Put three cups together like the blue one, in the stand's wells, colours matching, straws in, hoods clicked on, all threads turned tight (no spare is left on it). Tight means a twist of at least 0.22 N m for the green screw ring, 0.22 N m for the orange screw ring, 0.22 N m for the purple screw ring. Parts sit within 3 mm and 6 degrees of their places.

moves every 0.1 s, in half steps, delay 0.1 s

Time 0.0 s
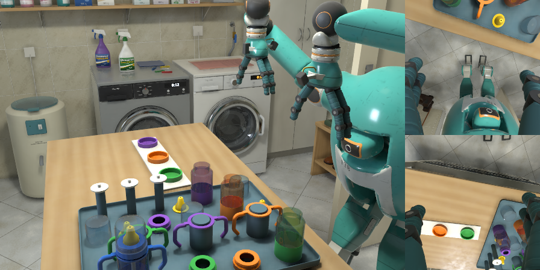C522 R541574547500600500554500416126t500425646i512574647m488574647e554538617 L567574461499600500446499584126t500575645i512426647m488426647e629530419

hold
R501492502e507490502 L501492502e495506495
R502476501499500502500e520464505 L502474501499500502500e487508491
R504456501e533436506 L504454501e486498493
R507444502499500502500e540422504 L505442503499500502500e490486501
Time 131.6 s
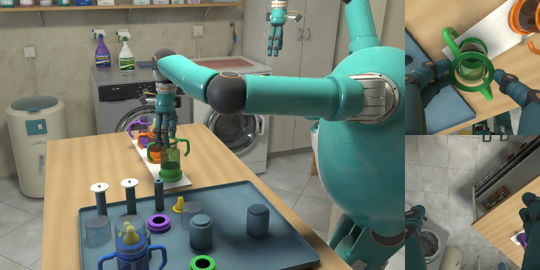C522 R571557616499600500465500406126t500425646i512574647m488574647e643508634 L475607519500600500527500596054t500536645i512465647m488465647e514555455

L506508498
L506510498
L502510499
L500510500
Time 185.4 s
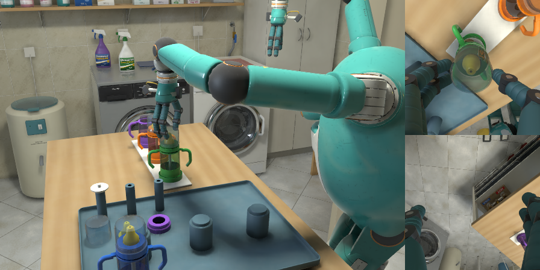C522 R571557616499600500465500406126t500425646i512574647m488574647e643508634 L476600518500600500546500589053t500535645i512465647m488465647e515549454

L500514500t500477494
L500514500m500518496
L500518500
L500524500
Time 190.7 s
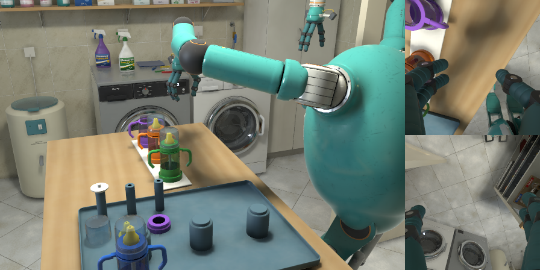C522 R616557641499600501427500432126t500425646i512574647m488574647e689508625 L488593595500600500581500559064t500541645i512460646m488460647e496546521

B504495459
B503497473
B502499486
hold
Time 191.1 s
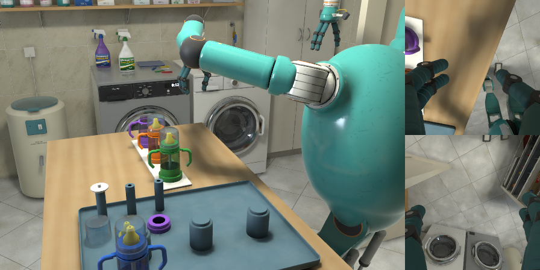C522 R627557643499600501421500439126t500425646i512574647m488574647e697508620 L495593609500600500586500552064t500541645i512460646m488460647e495546534

hold
hold
hold
hold
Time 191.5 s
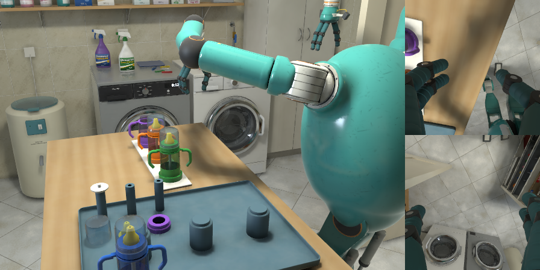C522 R626557642500600501421500439126t500425646i512574647m488574647e697508620 L495593609500600500586500552064t500541645i512460646m488460647e495546534

hold
hold
L492500479500498500500t500495500i500505500m500505500
L482500455500496500500
L471500431500494500500t500498500i500502500m500502500
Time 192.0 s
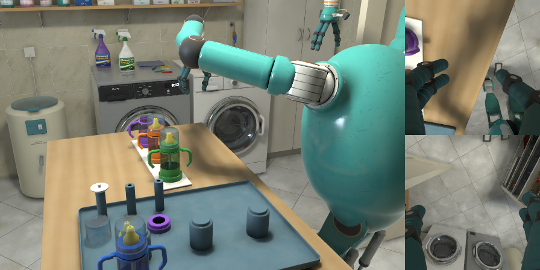C522 R627557643500600501421500439126t500425646i512574647m488574647e697508620 L494593607500600500585500552062t500540645i512461646m488460647e495546533

L465500414500494500500t500491499i500507499m500507499
L462500405500492500500t500496500i500503500m500503500
L462500403500492500500t500490499i500508500m500508499
L462500403499492498500t500504501i500498501m500498501
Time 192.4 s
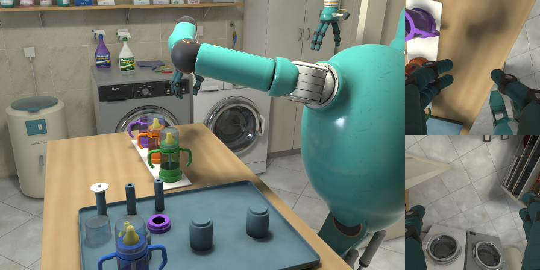C522 R626557643500600501421500439126t500425646i512574647m488574647e698508620 L487593590500600501583500556049t500532645i512467646m488467646e490546515

L462500403498492499500
L462500403498492501500
L462500405500492500500
L462500403499490498500
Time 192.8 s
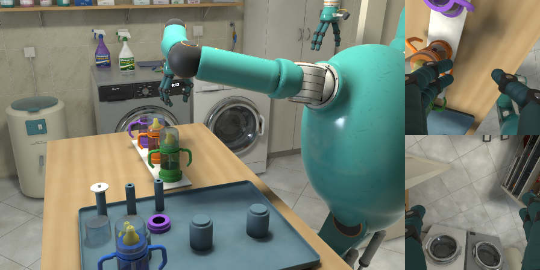C522 R626557643500600501421500439126t500425646i512574647m488574647e698508620 L477593566500600501579500562053t500536646i512466647m488465647e491544489

L460500403498492501500
L460502403498492501500
L462506405500492500500
L462508403500492500500
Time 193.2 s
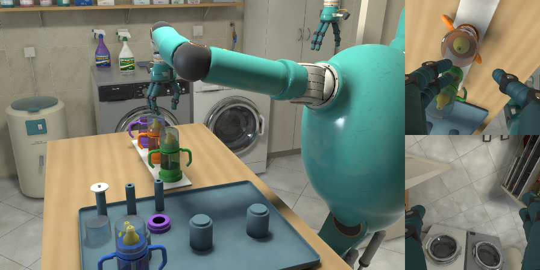C522 R627557643500600501421500439126t500425646i512574647m488574647e698508620 L470593547500600500575500566054t500536646i512465647m488465647e495542477

L462510403500492500500
L462512405500492500500
L462512403498492501500
L462512405498492501500
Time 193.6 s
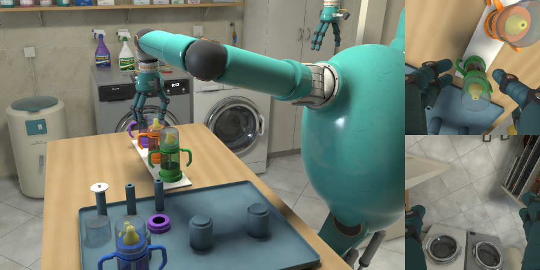C522 R627557643500600501421500439126t500425646i512574647m488574647e698508620 L461595526500600501571500571054t500536646i512465647m488465647e503538463

L460514405500490500500
L460514405500492500500
L462516403500492500500e519498476
L462516405500492500500
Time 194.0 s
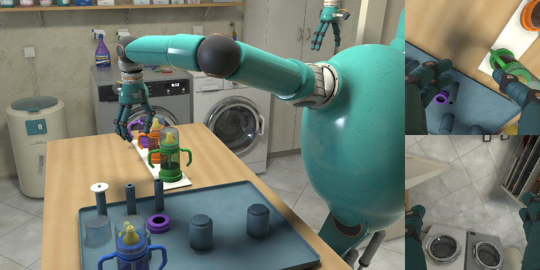C522 R627557643500600501421500439126t500425646i512574647m488574647e698508620 L452598504500600500566500575054t500536646i512465647m488465647e510535456

L462516405500492500500
L462518405498492501500
L463516406498492501500
L464514410500492500500
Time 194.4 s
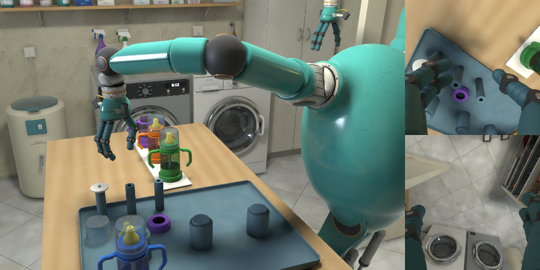C522 R627557643500600501421500439126t500425646i512574647m488574647e697507620 L444602483500600500561500579054t500536646i512465647m488465647e512535453

L465514416500492500500
L472512435498494501500
L482508455
L492504477501498502500
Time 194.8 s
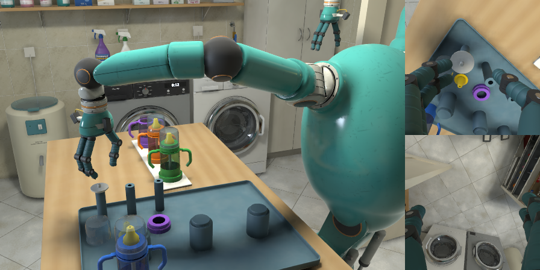C522 R626557643500600501421500439126t500425646i512574647m488574647e698507620 L436605465501600500557499582054t500536646i512465647m488465647e510536455

hold
L500500500
hold
hold
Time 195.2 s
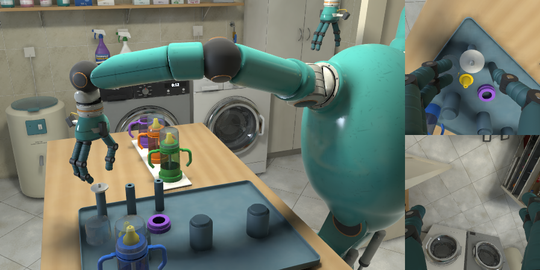C522 R627557643500600501421500439126t500425646i512574647m488574647e698507620 L435606462500600501556500583054t500536646i512465647m488465647e510537455

hold
L500498500
hold
L500498500
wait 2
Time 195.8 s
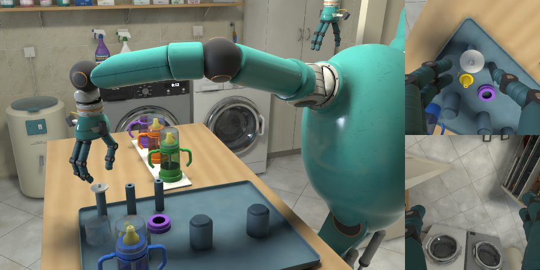C522 R627557643500600501421500439126t500425646i512574647m488574647e697507620 L435605463500600500556500583054t500536646i512465647m488465647e510537455

hold
L500516500
L498532501
L499540502
L501538502
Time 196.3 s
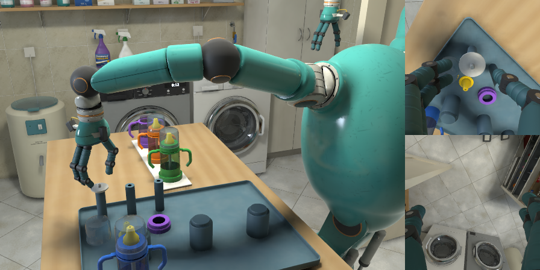C522 R627557643500600501421500439126t500425646i512574647m488574647e697507620 L435610463500600501556500583054t500536646i512465647m488465647e509537456

L500530500
L500520500
L500510500
L500504500
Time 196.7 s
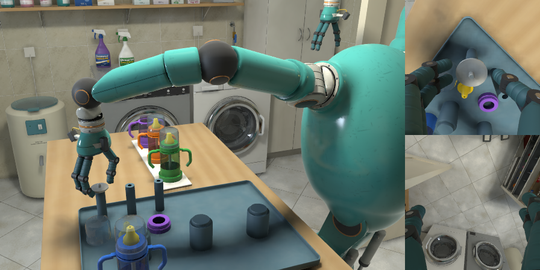C522 R627557643500600501421500439126t500425646i512574647m488574647e697507620 L435616463500600500556500583054t500536646i512465647m488465647e508538456

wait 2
Lt500496500i500504500m500505500
L501500498t500490500i500510500
Lt500495500i500505500m500506500
Lt500495500i500505500m500506500
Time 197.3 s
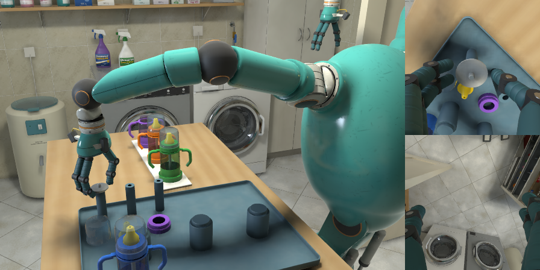C522 R627557643500600501421500439126t500425646i512574647m488574647e697507620 L435616463500600500556500583047t500532646i512469647m488468647e508538456

Lt500496500i500504500m500506500
Lt500495499i500504499m500503499
Lt500492497i500506498m500505498
L500496500t500490497i500508498m500506498
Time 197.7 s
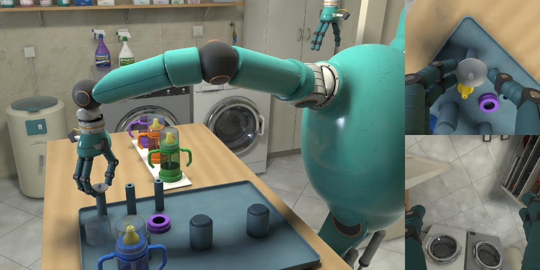C522 R627557643500600501421500439126t500425646i512574647m488574647e697507620 L435616462500600500556500583039t500528646i512473647m488473647e508538456

L500478500
L500454500t500490497i500508498m500507498
L500428500
L501408502m500508498
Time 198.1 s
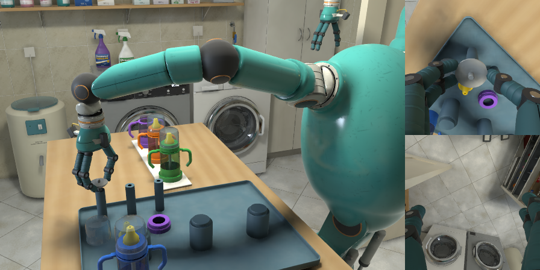C522 R626557643500600501421500439126t500425646i512574647m488574647e697507620 L435609462500600500556500583037t500527645i512473646m488473646e510537455

L500398500i500509498
L501398502t500489497
L502404508
L507418517
